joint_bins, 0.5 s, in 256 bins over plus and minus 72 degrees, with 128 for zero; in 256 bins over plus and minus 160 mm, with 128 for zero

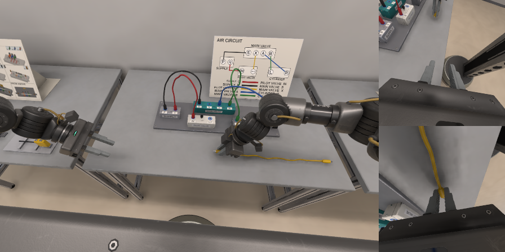R joints 72 31 -97 108 -57 -14 70, 449 -100 33, 1 38 -93, -100 2 -1, 13. L joints 90 80 -115 121 -35 27 -137, 365 306 154, 0 -77 -64, -100 -1 0, 34. Torso joints 791. Base. Head 5 54. Camera 123 6 656, 58 5 -81, 8 -100 0

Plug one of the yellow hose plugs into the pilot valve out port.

136 138 130 150 134 117 91 0 128 128 128 128 128 128 128 80 128 128 128 128 128 128
